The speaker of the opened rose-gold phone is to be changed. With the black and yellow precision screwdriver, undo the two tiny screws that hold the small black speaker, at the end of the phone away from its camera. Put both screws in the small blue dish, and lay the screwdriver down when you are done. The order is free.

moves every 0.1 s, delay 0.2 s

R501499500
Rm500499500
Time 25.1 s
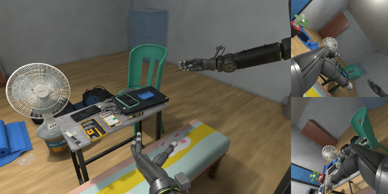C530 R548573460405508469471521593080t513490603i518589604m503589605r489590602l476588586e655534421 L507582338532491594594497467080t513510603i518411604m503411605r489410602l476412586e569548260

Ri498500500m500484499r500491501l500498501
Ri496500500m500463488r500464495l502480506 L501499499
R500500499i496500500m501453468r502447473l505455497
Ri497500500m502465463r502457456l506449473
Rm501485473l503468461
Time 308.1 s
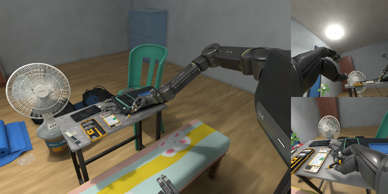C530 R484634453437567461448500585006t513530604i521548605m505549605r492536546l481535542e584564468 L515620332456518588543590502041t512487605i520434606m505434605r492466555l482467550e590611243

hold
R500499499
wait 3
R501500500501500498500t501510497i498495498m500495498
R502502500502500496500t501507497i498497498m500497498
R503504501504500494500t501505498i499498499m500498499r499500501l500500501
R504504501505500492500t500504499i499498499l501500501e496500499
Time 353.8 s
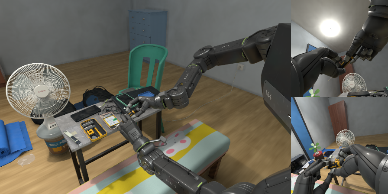C530 R485603399429557459442485580028t513519605i520560605m505560605r492534556l482533550e572564457 L479607394455519587543590502010t514472604i520449606m506450605r491464547l482465543e553598303

hold
hold
hold
Rt500506500i500495500m500495500
hold
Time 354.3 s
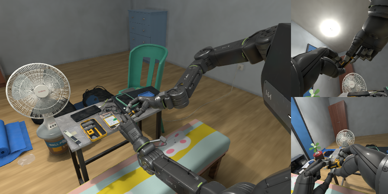C530 R485603399429557459442485580028t513519605i520560605m505560605r492534556l482533550e572565457 L479607394455519587543590502010t514472604i520449606m506450605r491464547l482465543e553598303

Rt500506500i500495500m500495500
Rt500505500i500495500m500495500
Rt500505500i500495500m500495500
Rt500503500i500495500m500495500
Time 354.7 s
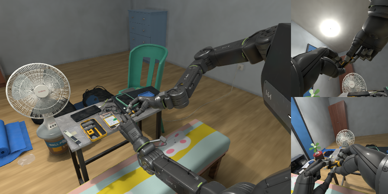C530 R485603399429557459442485580017t513525605i520554605m505555605r492534556l482533550e572565457 L479607394455519587543590502010t514472604i520449606m506450605r491464547l482465543e553598303

Rt500499500i500495500m500495500
Rt500506498i500498499m500499499
Rt501514495i499496498m500497498r500500498l500500498
Rt502522491i498493496m500494496
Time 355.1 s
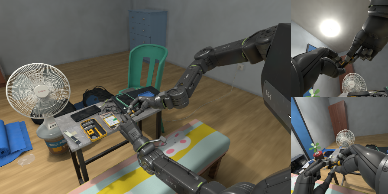C530 R485603399429557459442485580010t513526605i520549606m505549605r492534556l482533550e572565457 L479607394455519587543590502010t514472604i520449606m506450605r491464547l482465543e553598303

Rt502520492i498491496m499492496r500500497l501500498
R501499499t502518493l501500498
Rr500500498 Lt500489496m499505497
Rm500492496r500500498l500500498
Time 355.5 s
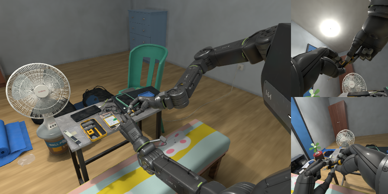C530 R485603399429557459442485580006t512530604i520549605m505549604r492534553l482533548e572565457 L479607394455519587543590502010t514472604i520448606m506450605r491464547l482465543e553598303

Rr500500498l500500498
hold
Rr500500498l500500498 Lt500492498i499505499m500504499
Lt500497499i500502499m500501499
Lt500501500i500499500m500499500
Rr500501498l500501499 Lt500501500i500499500m500499500
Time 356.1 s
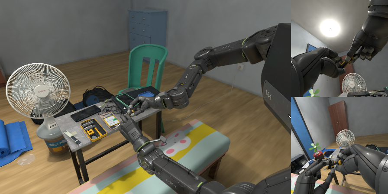C530 R485603399429557459442485580006t512530604i520549605m505549604r492534550l482533545e572565457 L479607394455519587543590502010t514472604i520448606m505450605r491464547l482465543e554598303

Lt500502500i500498500m500498500
Lt500502500i500498500m500498500
Lt500506500i500494500m500494500r500501501l500501501
Lt499510500i499490500m500489501r500501504l500500502
Lt499511500i499489500m500488501r500501503l500501503
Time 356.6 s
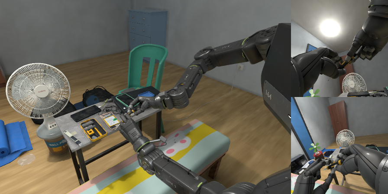C530 R485603399429557459442485580006t512530604i520549605m505549604r492535548l482534543e572565457 L479607394455519587543590502015t514475604i521446606m505448604r491464547l482465543e553598303

Rr499501499l500501499 Li500493499r500501505l501502505
Li500497499r500501504
Lr500501504l500500502
Lr500500502l500500502
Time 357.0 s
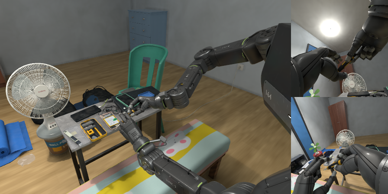C530 R485603399429557459442485580006t512530604i520549605m505549604r492535548l482534543e572565457 L479607394455519587543590502036t513485605i520435606m505436605r491465550l482466545e553598303

hold
Lr500500501
L502499498
L503498495
L507497487
